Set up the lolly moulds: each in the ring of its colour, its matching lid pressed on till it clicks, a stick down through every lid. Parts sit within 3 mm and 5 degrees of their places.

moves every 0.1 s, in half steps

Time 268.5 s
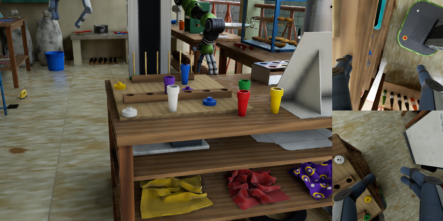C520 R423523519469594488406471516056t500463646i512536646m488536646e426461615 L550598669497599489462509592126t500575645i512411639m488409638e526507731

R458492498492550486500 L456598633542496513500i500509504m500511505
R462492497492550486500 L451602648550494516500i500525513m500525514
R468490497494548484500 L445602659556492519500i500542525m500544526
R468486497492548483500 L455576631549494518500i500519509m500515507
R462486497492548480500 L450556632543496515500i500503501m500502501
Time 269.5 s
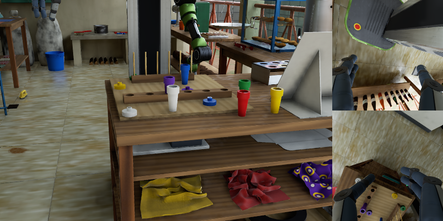C520 R409519517488599494432497573056t500463646i512536646m488536646e416467619 L531623718483592536460460583126t500575645i512426647m488426647e527508729

R486492499
hold
hold
hold
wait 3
R503496506 L503500503
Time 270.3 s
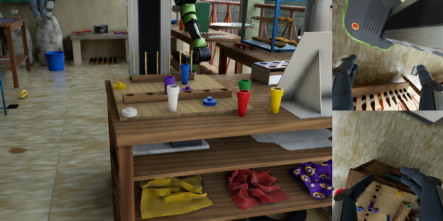C520 R408519517492599494437500578056t500463646i512536646m488536646e414468620 L531623719482591537460459582126t500575645i512426647m488426646e527508729

hold
R503496506
hold
hold
hold
B501502504
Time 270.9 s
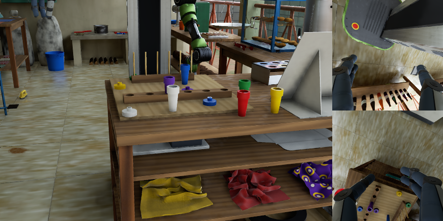C520 R408518517492599494437500577056t500463646i512536646m488536646e415468620 L531623719482591537460459582126t500575645i512426647m488426646e527508728

B503508515
B506516530
B508524544
B511530556
B512536566
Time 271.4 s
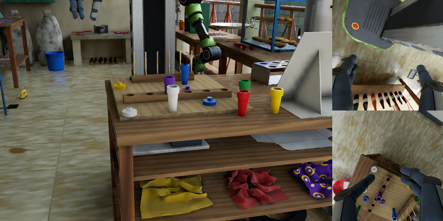C520 R449518507493599493426500568056t500463646i512536646m488536646e437468611 L542623724477591534449459576126t500575645i512426647m488426646e535508731

B513539573
B513541576
B513541576
B513539572
B512535565
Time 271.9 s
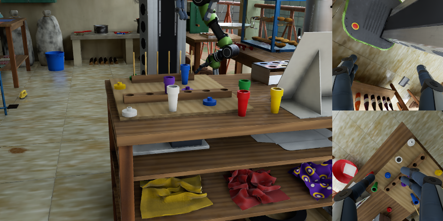C520 R529518503495599491411499546056t500463646i512536646m488536646e489469601 L562623737469591527431459560126t500575645i512426647m488426646e552508743

B510530556
B508523544
B506515530
B503507515
R490500498500500497500
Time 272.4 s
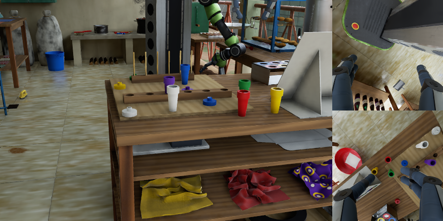C520 R564518509495599490406499535056t500463646i512536646m488536646e517469601 L569623745466591523425459551126t500575645i512426647m488426646e560508750

hold
hold
hold
hold
hold
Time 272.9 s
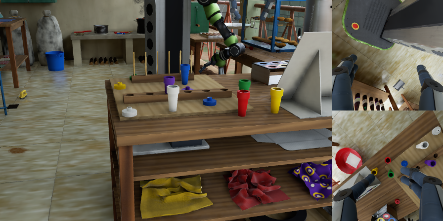C520 R563518508496599490406500535056t500463646i512536646m488536646e517468600 L568623745466591523425459551126t500575645i512426647m488426646e560508750

hold
hold
hold
R497500503 L499502501
R500508503e501506499 L501508501e501510499
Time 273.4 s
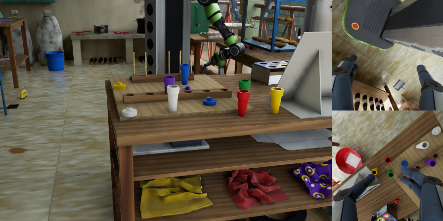C520 R563518508497599490406500535056t500463646i512536646m488536646e517468600 L568623745466591523425459551126t500575645i512426647m488426646e560508750

R500518503e501518499 L501522501e501522499
R501534504e501534499 L501536501e500538500
R500548503e501546499 L500552500e504550499
R500562503e501552499 L499564501e510558493
R500566503e501554499 L499568501e512560492
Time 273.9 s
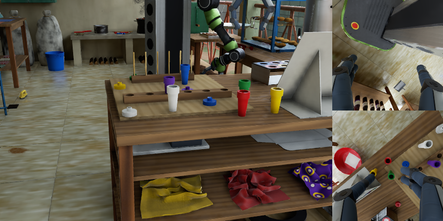C520 R563527508496599490406500535056t500463646i512536646m488536646e517475600 L568632745466591523425459551126t500575645i512426647m488426646e560515750

R500562503e501554499 L500564503e509560495
R500558503e501554499 L501560501e503558497
R500556503e501554499 L500558503e501558499
R500556503e501554499 L499558501e501558499
R499554501e501554499 L499556501e500558500
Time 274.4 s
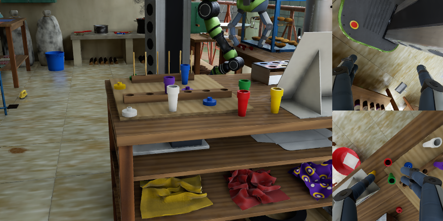C520 R563539508496599490406500535056t500463646i512536646m488536646e517486601 L568644745466591523425459551126t500575645i512426647m488426646e561527749

R499554501e501554499 L499556501e499558501
R499554501e501556499 L500556503e499558501
R500556503e501556499 L500558503e500558500
R500556503e501556499 L501558501e501560499
R500556503e501556499 L500558500e501560499
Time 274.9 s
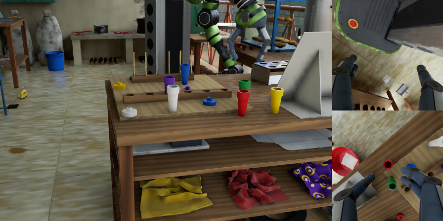C520 R563549508496599490406500535056t500463646i512536646m488536646e517498600 L568654745466591523425459551126t500575645i512426647m488426646e561538749

R500556503e501556499 L500558500e503560500
R500556503e501556499 L500558500e500558500
R500550503e501556499 L500552503e496558504
R500538503e501552499 L500542503e488552508
R500524503 L500526503e490536507
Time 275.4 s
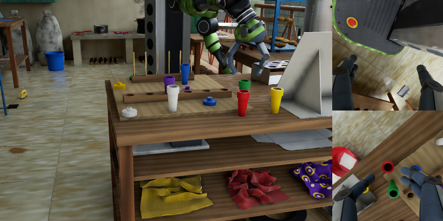C520 R563560508496599490406500535056t500463646i512536646m488536646e517509600 L568665745466591523425459551126t500575645i512426647m488426646e561549750

hold
hold
hold
R507502502
R515504502500498500500
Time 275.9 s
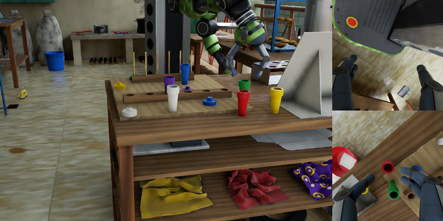C520 R563562508496599490406500535056t500463646i512536646m488536646e517511600 L568666745466591523425459551126t500575645i512426647m488426646e560551750

R515504502
hold
hold
hold
hold
R496514501
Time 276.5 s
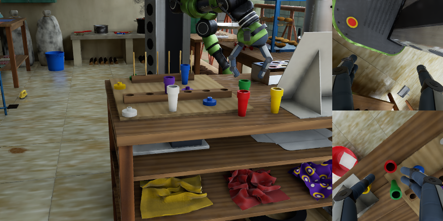C520 R565562508497599490406500535056t500463646i512536646m488536646e518510600 L568666745466591523425459551126t500575645i512426647m488426646e560551750

R492532500
R489546497
R487550498
R490548498
R494544500
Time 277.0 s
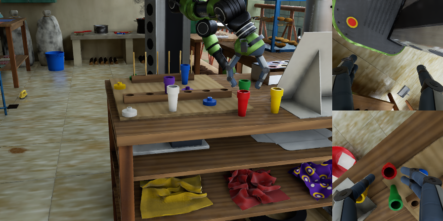C520 R563571507496599490406500535056t500463646i512536646m488536646e517510599 L568666745466591523425459551126t500575645i512426647m488426646e560551750

R497538503
R500532503t500504500i500496500m500496500
R500524503t500503499i500498500m500498500
R500516503t500507499i500495500m500495500
Rt500501500i500499500m500499500
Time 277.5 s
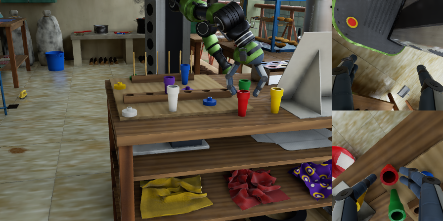C520 R563577507496599490406500535048t500468645i512533646m488533646e517508599 L568666745466591523425459551126t500575645i512426647m488426646e560551750

Rt500504500i500497500m500497500
Rt500499500i500499500m500499500
Rt500503500i500496500m500496500
Rt500511500i500489500m500489500
Ri500488500m500488500
Rt500501500i500499500m500499500
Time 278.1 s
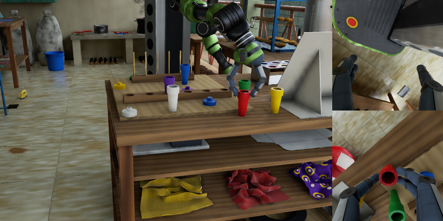C520 R563577507497599490406500535035t500474645i512526647m488526647e517508599 L568666745466591523425459551126t500575645i512426647m488426646e560551750

Rt500502499i500498499m500499499
Rt500507497i500495498m500496498
Rt500509497i500493498m500493498
hold
Rt500508498i500492498m500493499
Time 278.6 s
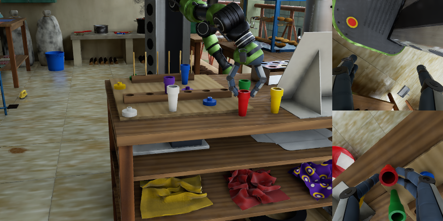C520 R563577507497599490406500535032t500476644i512526646m488524646e517508599 L568666745466591523425459551126t500575645i512426647m488426646e560551750

hold
hold
R500476503
R503452506
R509420510499498501500
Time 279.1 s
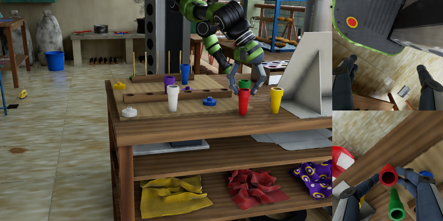C520 R563575507497599490406500535032t500476644i512525646m488524646e517509599 L568666745466591523425459551126t500575645i512426647m488426646e560551750

R522402521497496503500
R541394539496496504500
R560398556494494505500
R576414577494494505500
R587432592494492505500
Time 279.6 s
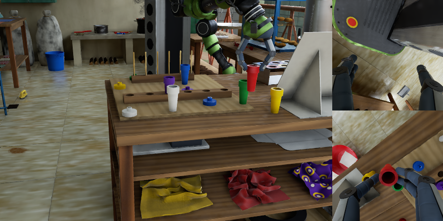C520 R570558513495599487405499532032t500476644i512525646m488524646e521514604 L568666745466591523425459551126t500575645i512426647m488426646e560551750

R589450606496492504500
R587464613496492504500
R580472622496492504500
R574478628497490503500
R565482633499490501500
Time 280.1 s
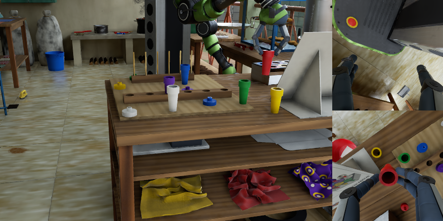C520 R587549533493598483404498527032t500476644i512525646m488524646e528523616 L569666745466591523425459551126t500575645i512426647m488426646e560551750

R559486636500490500500
R552488637503490500500
R546490639503488500500
R544494639504488499500
R542498641506488497500
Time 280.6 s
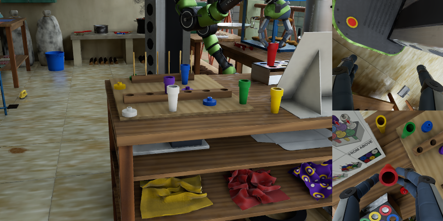C520 R599546562494598483402498519032t500476644i512525646m488524646e531531630 L569666745466591523425459551126t500575645i512426647m488426646e560551750

R541504642507490496500
R541508642507490496500
R542514641509490498500
R544518639509492498500
R544526636509494498500
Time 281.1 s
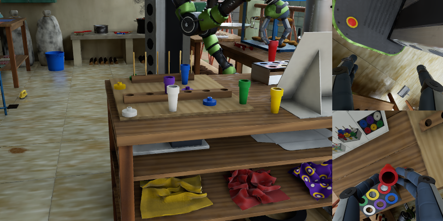C520 R608548589497599487401499512032t500476644i512525646m488524646e532537642 L569666745466591523425459551126t500575645i512426647m488426646e560551750

R545530632506494497500
R540534618
R535532598
R521524565
hold
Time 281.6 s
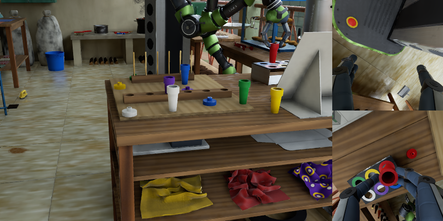C520 R616554611499599489400500510032t500476644i512525646m488524646e532541652 L569666745466591523425459552126t500575645i512426647m488426646e560552750

R502506514501500499500
hold
R499500501
hold
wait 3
R496498498
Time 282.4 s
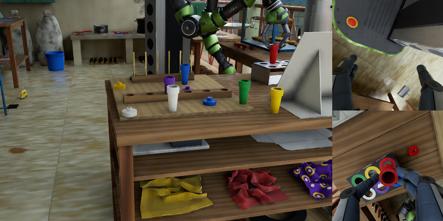C520 R617555612499599490400500510032t500476644i512525646m488524646e531541653 L569666745466591523425459551126t500575645i512426647m488426646e560552750

hold
hold
hold
hold
R501508499501500501500
R503518497
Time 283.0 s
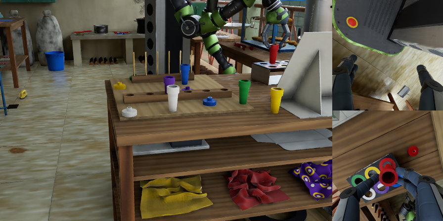C520 R616556612499599490400500510032t500476644i512525646m488524646e531541653 L569666745466591523425459551126t500575645i512426647m488426646e560552750

R503528497
R501536499
R500548500
R499560501
R499564501
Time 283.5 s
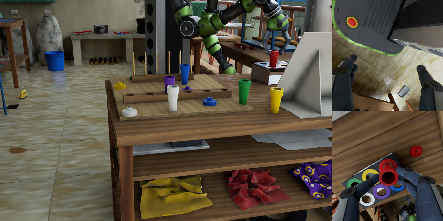C520 R617563612498600490400499510032t500476644i512525646m488524646e530542654 L569666745466591523425459552126t500575645i512426647m488426646e560552750

R496562501
R497550500
R497538500
R499524501
R499514501
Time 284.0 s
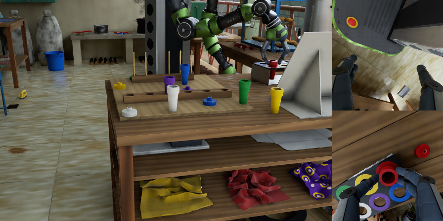C520 R617573612498600490400499510032t500476644i512525646m488524646e527544655 L569666745466591523425459551126t500575645i512426647m488426646e560552750

hold
hold
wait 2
R497500500t500503499i500496499m500497499
Rt500499500i500499500m500499500
R499498501t500499500i500502500m500502500
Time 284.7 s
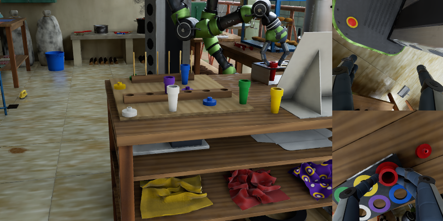C520 R617574612498600490400499510032t500475644i512525646m488524646e526544655 L569666745466591523425459551126t500575645i512426647m488426646e560552750

R499492501t500498500i500503500m500503500
R499474501t500497500i500504500m500504500
R496454496499498499500t500495500i500505500m500506500
R493440471496492496500i500503500
R486440440490484493500t500495501i500503500m500504500
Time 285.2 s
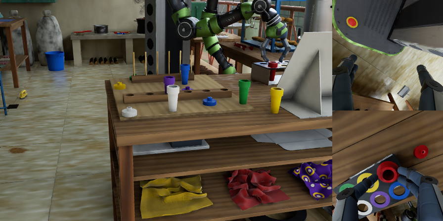C520 R617569611499599490400500508044t500470645i512531646m488530647e527543654 L569666745466591523425459551126t500575645i512426647m488426646e560552750

R473456405485474489500t500493501i500505500m500506500
R463474382482468486500
R448486372479464484500
R438492370477462483500i500502500
R429492375475460482500
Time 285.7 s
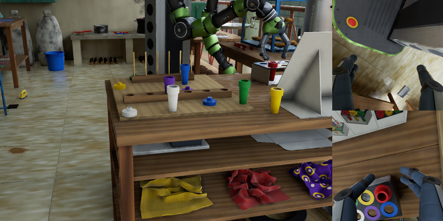C520 R610563589511597479401508488055t500463646i512535646m488536647e523543647 L569666745466591523425459551126t500575645i512426647m488426646e560552750

R423490381475458482500
R419488385474458483500
R416486385474458486500
R417486383472460487500
R420488378471460489500
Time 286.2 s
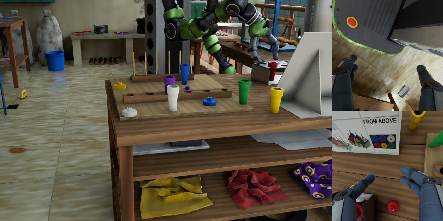C520 R595561566528591469410514459056t500463646i512536646m488536647e514544640 L569666745466591523425459551126t500575645i512426647m488426646e560552750

R429494372468462489500
R443502367468464489500
R463512363466468490500
R483524361468470492500
R505534363468474492500
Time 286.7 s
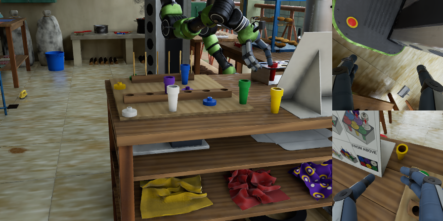C520 R585562539543581459424509436056t500463646i512536646m488536647e511538627 L568666745466591523425459551126t500575645i512426647m488426646e560552750

R521542369471476492500
R529544387475482493500
R531542409479486495500
R522530442
hold
